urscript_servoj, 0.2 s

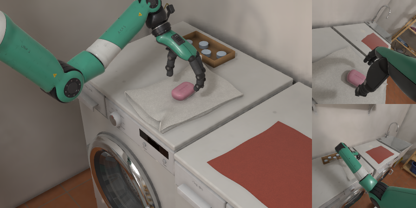R joints -8 28 85 -39 -106 74, 703 -35 83, 0 -1 -100, 20 -98 1, 101, tips 21 -3 153, 30 119 155, 6 119 154. Camera -152 -1028 962, 48 64 -60, 79 -62 -4
servoj([-0.1468, 0.4808, 1.4757, -0.6825, -1.8429, 1.2926])
rq_move(38)
set_thumb([0.021, -0.003, 0.153])
set_index([0.030, 0.119, 0.155])
set_middle([0.006, 0.119, 0.154])

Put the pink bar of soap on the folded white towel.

servoj([-0.1223, 0.4385, 1.5912, -0.6779, -1.8069, 1.1272])
rq_move(19)
set_thumb([0.021, -0.007, 0.153])
set_index([0.030, 0.124, 0.155])
set_middle([0.006, 0.123, 0.154])
